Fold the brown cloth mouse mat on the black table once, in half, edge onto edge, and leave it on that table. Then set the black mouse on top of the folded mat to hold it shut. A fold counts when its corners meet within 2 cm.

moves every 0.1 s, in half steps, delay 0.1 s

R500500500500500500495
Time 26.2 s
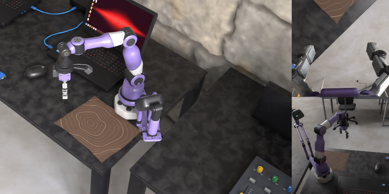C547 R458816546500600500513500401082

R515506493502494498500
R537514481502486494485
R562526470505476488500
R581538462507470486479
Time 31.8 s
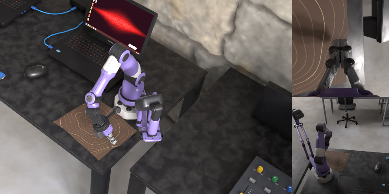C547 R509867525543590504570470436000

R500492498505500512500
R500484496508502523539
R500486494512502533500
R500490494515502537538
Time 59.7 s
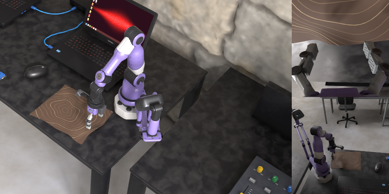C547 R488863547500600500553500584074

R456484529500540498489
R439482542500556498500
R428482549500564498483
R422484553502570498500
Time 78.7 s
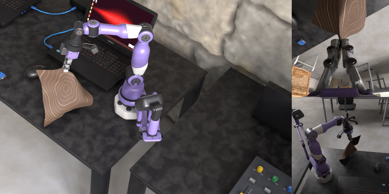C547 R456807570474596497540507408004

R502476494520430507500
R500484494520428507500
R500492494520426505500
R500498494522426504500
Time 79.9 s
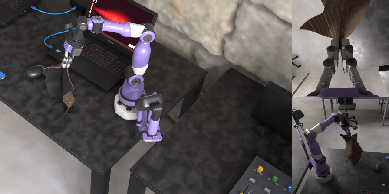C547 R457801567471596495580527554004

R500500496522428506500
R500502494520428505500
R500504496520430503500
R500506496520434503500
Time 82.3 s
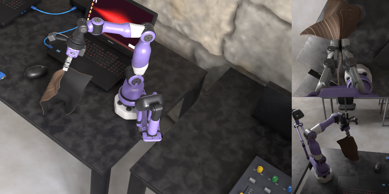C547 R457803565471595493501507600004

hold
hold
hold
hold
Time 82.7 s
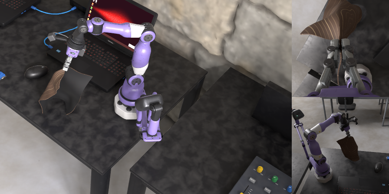C547 R457803565471595493501507600004

hold
hold
hold
hold
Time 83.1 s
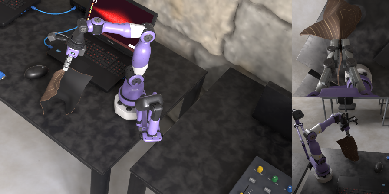C547 R457803565471595493501507600004

hold
hold
hold
hold
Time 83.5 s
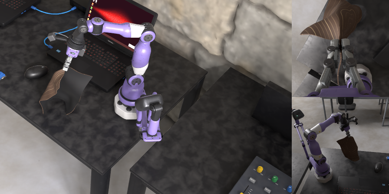C547 R457803565471595493501507600004

hold
hold
hold
hold
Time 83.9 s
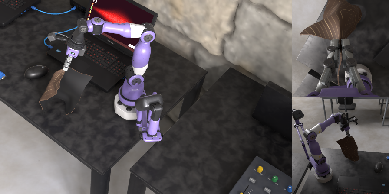C547 R457803565471595493501507600004

hold
hold
hold
hold
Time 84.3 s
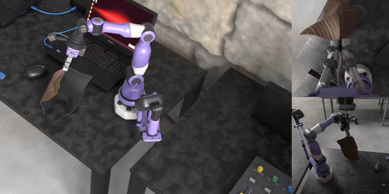C547 R457803565471595493501507600004

hold
hold
hold
R501500514500502500500
R502500528500506500500
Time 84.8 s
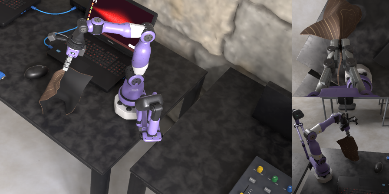C547 R457803565471595493501507600004

R505502536502512502500
R507508539502514502500
R509518519500506502500
R508528495500498500500
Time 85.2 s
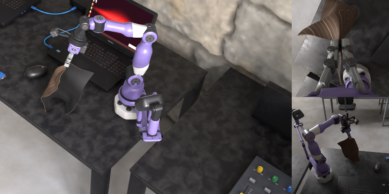C547 R458805573470595496509507599004

R508534476500492498500
R506534468500488498500
R507532464502486498500
R508532467502486498500
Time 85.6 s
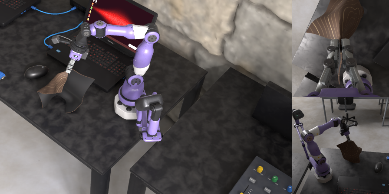C547 R459812567471595494502506600004

R510532469500486498500
R512532469500486496500
R512530471500486496500
R510526475500486498500
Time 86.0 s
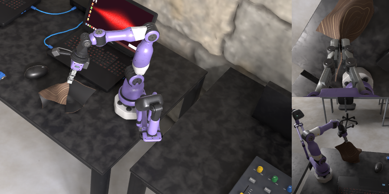C547 R462819560474596493491505599004

R510520479500490498500
R507514484498492498500
R503508492498496500500
hold
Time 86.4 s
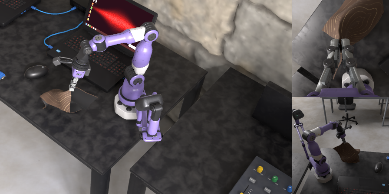C547 R464823556475596490484506599004

hold
hold
hold
hold
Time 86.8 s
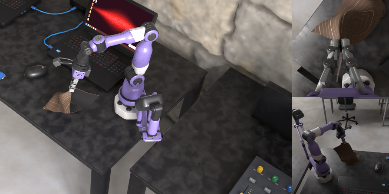C547 R464824556475596490484506599004

hold
hold
hold
hold
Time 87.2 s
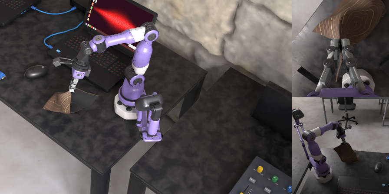C547 R464823556475596490484506599004

hold
hold
R502500498
R507502488502494498500
R512506475502488496500
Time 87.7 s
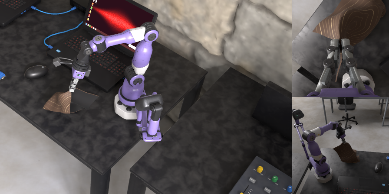C547 R464824556475596490484506598004

R517510463502482496500
R523514456502480494500
R529520456503480492500
R531524460500480494500
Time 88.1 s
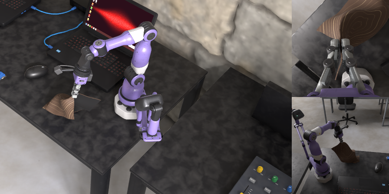C547 R468826547480598490471504596004

R530526466500484496500
R528526472500486496495
R522522479500490496500
R517516487500494496500
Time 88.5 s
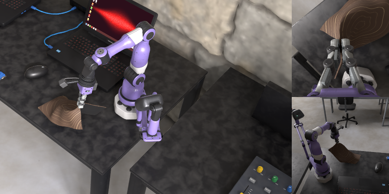C547 R475832540485598489460504591004

R508506495500496498500
hold
R500500500
hold
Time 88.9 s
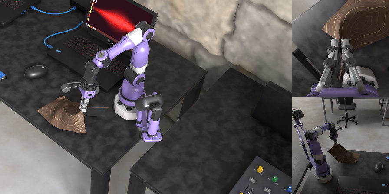C547 R476833539486598489458504591003

hold
hold
hold
hold
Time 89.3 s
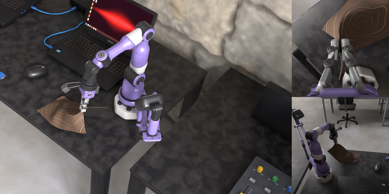C547 R476833539486598489458504591003

R500486504498500502500
R499470510
R499454512498502504500
R499446514498504506500
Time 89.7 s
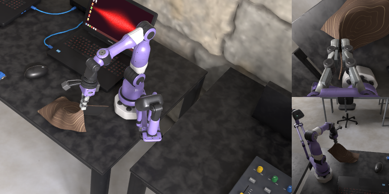C547 R476829540485598488458505591003

R501440514498504506500
R501438512496502504500
R501438508496502504500
R503440508496504506500
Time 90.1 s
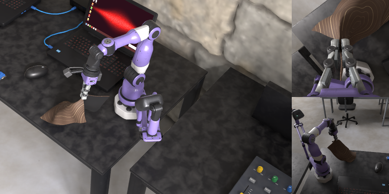C547 R476815543481597485460506592003

R506446506496504504500
R504452504498504504500
R504462502498504504500
R504474500
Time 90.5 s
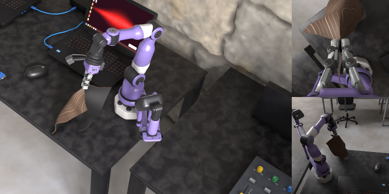C547 R477803545477596483463507593003

R500486500
R500496500
hold
hold
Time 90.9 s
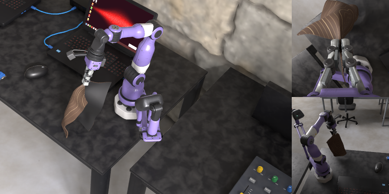C547 R478801545476596483464507593003

hold
hold
hold
hold
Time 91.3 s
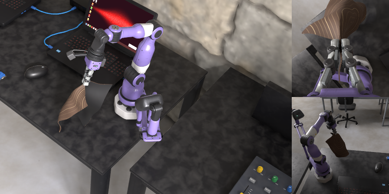C547 R478801545476596483463507593003

hold
hold
hold
hold
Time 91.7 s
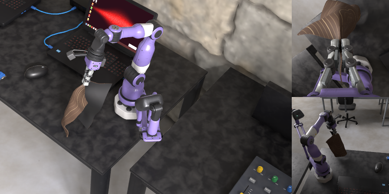C547 R478801545476596483463507593003

hold
hold
hold
hold
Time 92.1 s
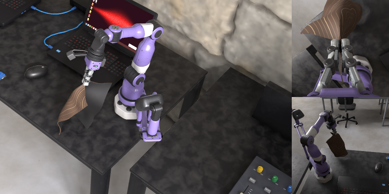C547 R478801545476596483463507593003

hold
hold
hold
hold
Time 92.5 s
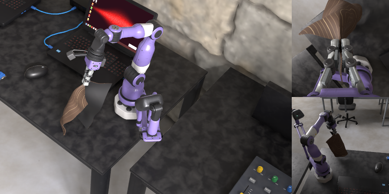C547 R478801545476596483463507593003

hold
hold
hold
hold
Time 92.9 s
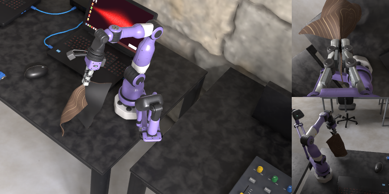C547 R478801545476596483463507593003

hold
hold
hold
hold
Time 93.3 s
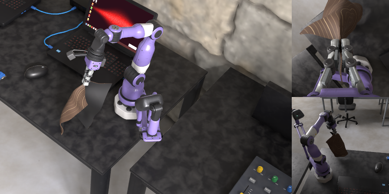C547 R478801545476596483463507593003

hold
hold
hold
hold
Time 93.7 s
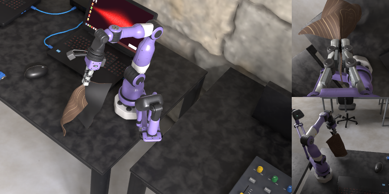C547 R478801545476596483463507593003

hold
hold
hold
hold
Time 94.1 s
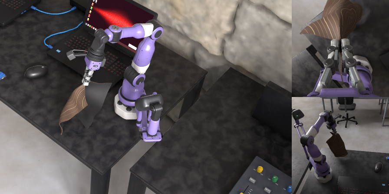C547 R478801545476596483463507593003

hold
hold
hold
hold
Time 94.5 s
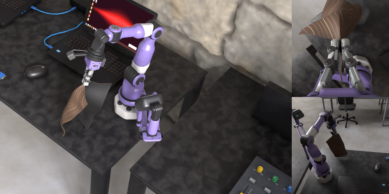C547 R478801545476596483463507593003

hold
hold
hold
hold
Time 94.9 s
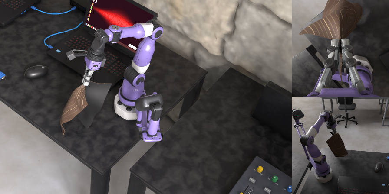C547 R478801545476596483463507593003

hold
hold
hold
R509506509498502500500
R519512519498506500500
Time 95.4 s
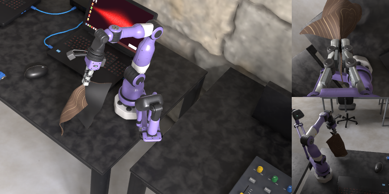C547 R478801545476596483464507593003

R514522529500512498500
R501530538502518498500
R483536543502522498500
R467540546502524498500
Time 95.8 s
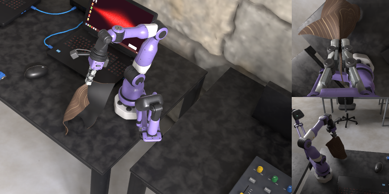C547 R480807552475596485474508596003

R461540547502524496500
R458538549504524496500
R458536549504526494500
R458536551504526494500
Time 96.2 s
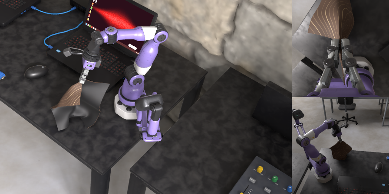C547 R471816562476597491492507599003

R458536551504526494500
R460536551504524494500
R462536549502522494500
R463538545502520494500
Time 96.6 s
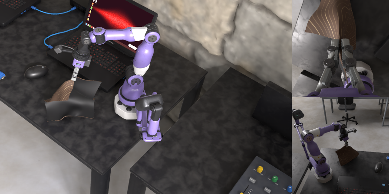C547 R462824573481598497511505599003

R465538544502518494500
R467536542502516494500
R469534538500514496500
R474532532500514496500
